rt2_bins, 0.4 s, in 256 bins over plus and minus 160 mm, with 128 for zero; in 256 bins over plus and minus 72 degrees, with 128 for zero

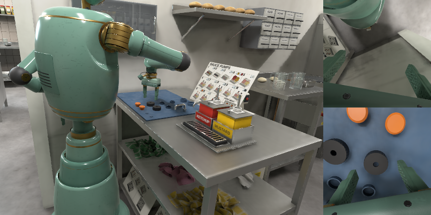R 417 -74 902, 0 0 -100, -17 99 0, 72. L 70 263 711, 1 2 -100, -53 85 1, 110. Base. Camera -522 -974 1271, 72 62 -32, 66 -75 5

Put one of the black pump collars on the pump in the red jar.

0 129 126 115 128 128 128 88 128 128 128 128 128 128 0 128 128 128
